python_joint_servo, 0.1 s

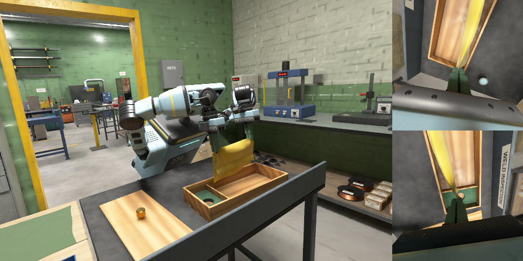R joints -4 146 62 89 121 -91 -33, 540 -223 209, 16 -5 -99, 97 -19 16, 2. L joints 152 3 -82 60 101 -103 -41, 579 -6 210, 17 -4 -98, -97 19 -18, 2. Torso joints 264. Base. Camera 1033 -870 463, -66 72 -21, 75 66 -8
right.servo_j([-0.065, 2.541, 1.087, 1.561, 2.115, -1.595, -0.571])
right.gripper.move(0.002)
left.servo_j([2.645, 0.059, -1.429, 1.056, 1.764, -1.804, -0.717])
left.gripper.move(0.002)
torso.move(0.264)
base.move(0.000, 0.000, 0.000)

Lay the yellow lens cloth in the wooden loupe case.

right.servo_j([-0.098, 2.538, 1.125, 1.625, 1.952, -1.509, -0.419])
right.gripper.move(0.000)
left.servo_j([2.616, 0.100, -1.447, 1.085, 1.652, -1.657, -0.829])
left.gripper.move(0.005)
